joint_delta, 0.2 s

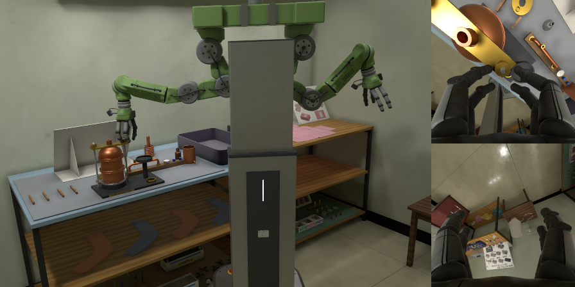R joints 87 -34 79 91 112 157 21, 105 -569 1134, 3 -34 -94, 100 8 0, 126, tips 18 -74 147, 18 74 147, -18 74 147, -18 -74 147. L joints 86 -24 94 35 132 132 -149, 107 602 1018, 0 0 -100, 97 -25 0, 36, tips 18 26 147, 18 -26 147, -18 -22 146, -18 22 146. Torso joints 821. Base. Camera -1645 190 1454, 96 0 -26, -1 -100 -4

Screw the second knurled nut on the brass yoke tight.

Rt500500500i500500500m500500500r500500500 L490515467539472540718499t500500500i500501500m500498500r500503501 B500500500
